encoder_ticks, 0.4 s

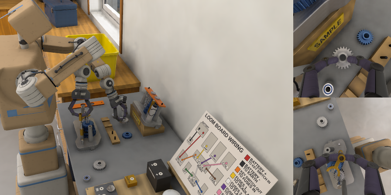R joints 118 -12 -113 112 -68 33 50, 225 -115 1030, -16 -35 -92, -93 37 2, 11, tips 0 -16 129, 0 12 130. L joints 86 -3 -119 68 -35 -7 -154, 491 -30 905, 33 -37 -87, -74 -67 0, 19, tips 0 20 131, 0 -16 131. Torso joints 588. Base. Camera 42 -1302 1865, 36 78 -51, 92 -38 7
3390,1909,764,3324,1278,2426,2611,11,0,-16,129,0,12,130,3026,2014,692,2826,1653,1964,297,19,0,20,131,0,-16,131,588,0,0,2048

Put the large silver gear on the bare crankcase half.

3380,1911,758,3323,1283,2414,2611,0,0,-2,121,0,-9,116,3027,2014,692,2826,1652,1965,297,5,0,7,123,0,3,119,589,0,0,2048
